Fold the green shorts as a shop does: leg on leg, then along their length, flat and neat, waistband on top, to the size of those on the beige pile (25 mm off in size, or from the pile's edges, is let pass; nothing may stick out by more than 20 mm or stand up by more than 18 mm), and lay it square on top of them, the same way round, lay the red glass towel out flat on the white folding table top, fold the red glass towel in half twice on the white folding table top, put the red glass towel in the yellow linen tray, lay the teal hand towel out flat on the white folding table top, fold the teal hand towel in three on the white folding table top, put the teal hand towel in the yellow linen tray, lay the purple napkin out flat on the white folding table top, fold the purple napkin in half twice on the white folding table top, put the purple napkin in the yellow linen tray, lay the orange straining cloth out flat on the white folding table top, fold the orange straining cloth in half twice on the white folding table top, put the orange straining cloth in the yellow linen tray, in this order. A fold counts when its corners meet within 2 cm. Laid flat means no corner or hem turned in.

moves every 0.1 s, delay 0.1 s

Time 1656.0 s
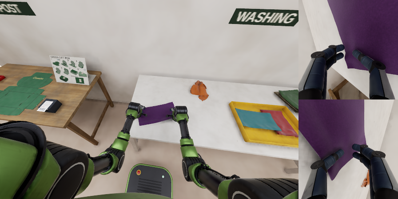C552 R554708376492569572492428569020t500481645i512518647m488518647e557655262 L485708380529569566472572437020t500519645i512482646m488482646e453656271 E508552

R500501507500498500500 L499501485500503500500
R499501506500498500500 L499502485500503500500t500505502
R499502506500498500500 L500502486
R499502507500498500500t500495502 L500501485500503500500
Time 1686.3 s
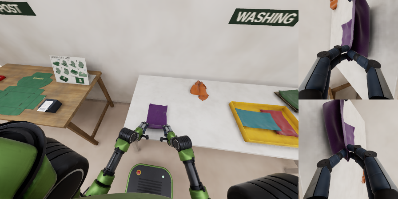C552 R530687330473545585506413548000t500490647i512504647m488507649e564653206 L495688335548546575493587451000t500506643i512494645m488493645e435653222 E508552

R502489515 L503489515
R502490515 L503489515
R502490514 L503490515
R503490514 L503490515
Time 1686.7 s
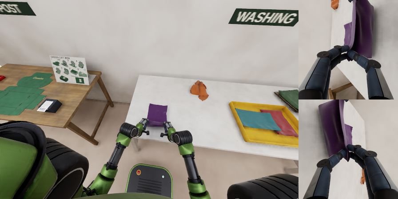C552 R531684336473546584506413550000t500490647i512504647m488507649e562655212 L496684341548547574493586450000t500506643i512494645m488493645e438655228 E508552

R503490515 L502490515
R503491515 L502491515
R503492516 L503492516
R503494516 L503494516
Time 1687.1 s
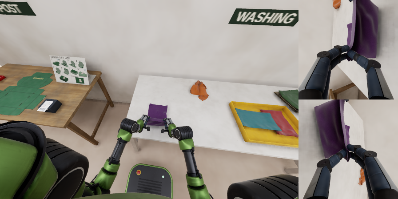C552 R532681341473546584506414550000t500490647i512504647m488507649e560656218 L497681346548547574493586450000t500506643i512494645m488493645e441656234 E508552

R503496517 L503496517
R504498517499500500500 L503499517499500500500
R504500516 L504500517498500500500
R504500517498500500500 L504500517498500501500
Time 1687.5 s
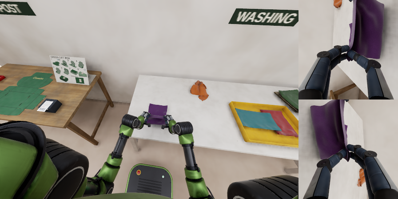C552 R533680347473547584506414550000t500490647i512504647m488507649e559657224 L498680352548547574493586450000t500506643i512494645m488493645e444657240 E508552

R503501516 L504501517498500501500
R503500517498501501500 L503501517498500501500
R503502516498501501500 L503501517498500500500
R504502517498500501500 L503502517498500500500
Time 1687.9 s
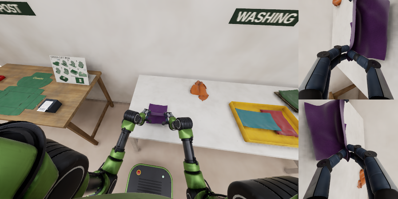C552 R534680353473549583507415552000t500490647i512504647m488507649e558658231 L500681359548549573492585447000t500506643i512494645m488493645e446658247 E508552

R504503516497500500500 L503503517497500500500
R503504516497500500500 L503505516497499501500
R503506516496500500500 L503506516497499501500
R503508515496500500500 L503508515497500501500
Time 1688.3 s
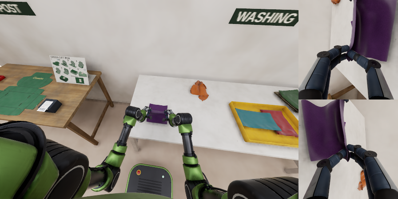C552 R535682359473551581508417555000t500490647i512504647m488507649e557658238 L501682365547552571492583444000t500506643i512494645m488493645e449658254 E508552

R503509514496500500500 L502509513496500500500
R502510513497500501500 L502510512496500500500
R502511512497500501500 L502511512496500500500
R502512511497500501500 L502512512497500501500
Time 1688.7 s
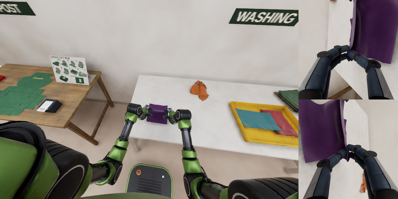C552 R536686364472555579508419559000t500490647i512504647m488507649e557658245 L502686370547555569492580441000t500506643i512494645m488493645e451658260 E508552

R502513511496500500500 L502513511497500501500
R503512511496500500500 L502513511497500501500
R503512511497500500500 L502513511496500500500
R503512511497500500500 L502512511496500500500
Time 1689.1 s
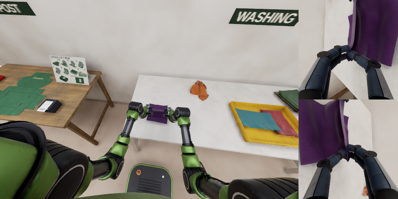C552 R537690368472558576508422562000t500490647i512504647m488507649e557657251 L503691374546559566491578438000t500506643i512494645m488493645e452657265 E508552

R502512512496500500500 L502512511496500501500
R502512512496500501500 L502511512496500501500
R502512513496500501500 L502511513496500501500
R502512513495500501500 L502511513496500501500
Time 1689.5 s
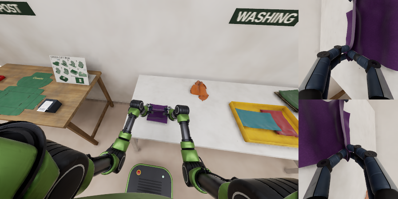C552 R538695373472561574509425566000t500490647i512504647m488507649e557656256 L503695378546562563491574434000t500506643i512494645m488493645e454656271 E508552

R502511513495500500500 L502511513495500501500
R503510513495500500500 L502511513495500501500
R503511513495500501500 L503511513495500500500
R503511512495500501500 L503511512495500500500
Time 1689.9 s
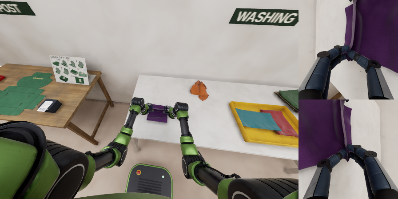C552 R539699378471565570509429570000t500490647i512504647m488507649e557654263 L504700383545566560490570430000t500506643i512494645m488493645e456654278 E508552

R502509511496500501500 L502509510496500500500
R502506508497500500500 L501506507497500501500
R501503504 L501503503
L500501501
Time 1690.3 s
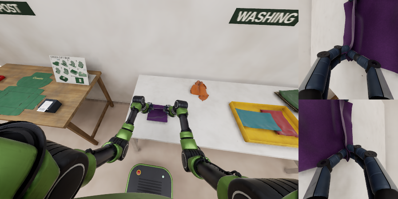C552 R539703381471568567510433573000t500490647i512504647m488507649e557652270 L505703386545569556490567426000t500506643i512494645m488493645e457652284 E508552

hold
L500499499
hold
hold
hold
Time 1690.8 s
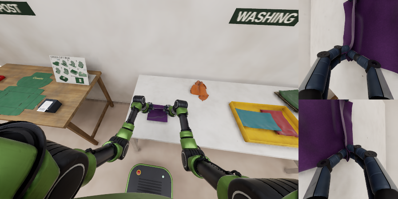C552 R540703382471569567510433574000t500490647i512504647m488507649e557652271 L505703387545569556490567426000t500506643i512494645m488493645e458651285 E508552

hold
R500498498
L499499498
hold
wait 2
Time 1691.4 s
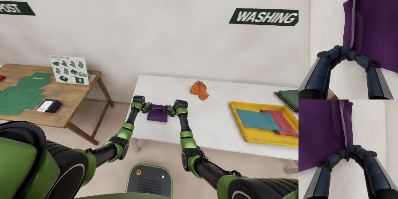C552 R540703381471569567510433574000t500490647i512504647m488507649e557652270 L505703387545569556490567426000t500506643i512494645m488493645e458652284 E508552

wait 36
R500500500 L500500501
R500501502499500500500 L500501502499500500500
R501503504 L501502505
R501504506498500500500 L501503506498500500500
R501505506498500500500 L501504507498500500500
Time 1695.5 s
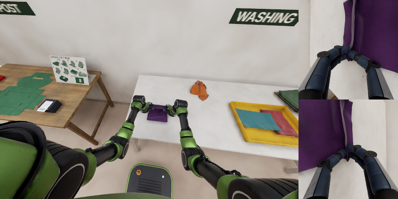C552 R540703382471569566510433574000t500490647i512504647m488507649e558651272 L505704388545570556490566426000t500506643i512494645m488493645e458651286 E508552

R501504507498500501500 L500504507498499500500
R501504506498500501500 L500504507498499500500
R501504506498500500500 L500504506498499500500
R501505506497500500500 L501503507498500501500
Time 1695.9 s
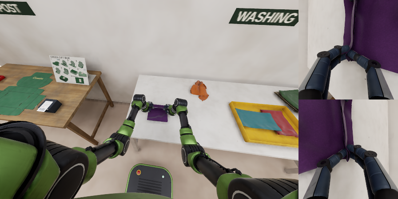C552 R540705385470571564510435576000t500490647i512504647m488507649e558650275 L505706390545571554490564424000t500506643i512494645m488493645e459649289 E508552

R501505507 L500504506498500501500
R501504506498500500500 L500503506
R501502505 L500502505499500500500
R501501502499500500500
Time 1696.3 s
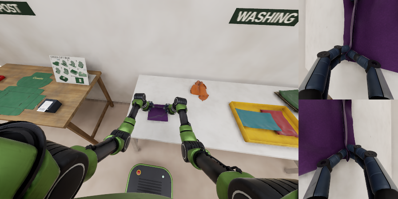C552 R540707387470572562510438577000t500490647i512504647m488507649e558647280 L506707393544573553490562422000t500506643i512494645m488493645e460647293 E508552

hold
R500499499
hold
hold
L500500499
